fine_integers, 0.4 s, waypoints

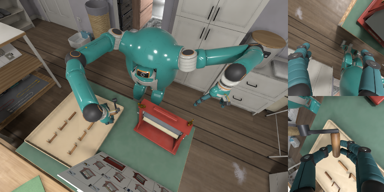R 478 -64 103, -44 -12 -89, 67 61 -42, 15, tips 0 -16 144, 12 16 146, -12 16 146. L 240 420 182, 0 0 -100, 42 -91 0, 126, tips 0 75 145, 12 -74 147, -12 -74 147. Base. Camera 749 222 782, -55 -19 -81, -39 92 5
47827,-6376,10336,-11724,-24824,4346,1544,0,-1642,14394,1152,1613,14570,-1151,1613,14553,23981,42025,18186,30644,6819,-3,12610,0,7515,14544,1151,-7406,14654,-1152,-7406,14654,0,0,0

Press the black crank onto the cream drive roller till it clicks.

45291,-4408,8788,-15884,-20360,5717,96,0,1073,12959,1152,-588,13640,-1151,-663,13571,23997,42010,18203,30645,6816,-2,12610,0,7515,14544,1151,-7406,14654,-1152,-7406,14654,-1,1,5
